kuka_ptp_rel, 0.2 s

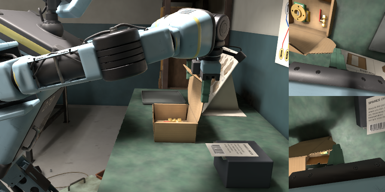R joints 136 24 -92 69 -73 94 48, 607 -137 1032, 0 12 -99, -3 -99 -12, 0. L joints 132 30 -85 69 101 -99 42, 613 192 1033, 0 -12 -99, 1 99 -12, 0. Torso joints 369. Base. Camera 422 -941 1253, 1 97 -26, 100 0 1

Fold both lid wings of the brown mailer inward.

R: PTP_REL {A1 0.30, A2 1.10, A3 0.23, A4 3.04, A5 0.24, A6 -0.16, A7 1.98}
R: GRIP(0.3)
L: PTP_REL {A1 0.05, A2 1.17, A3 0.41, A4 2.97, A5 0.31, A6 -0.09, A7 1.89}
L: GRIP(1.2)
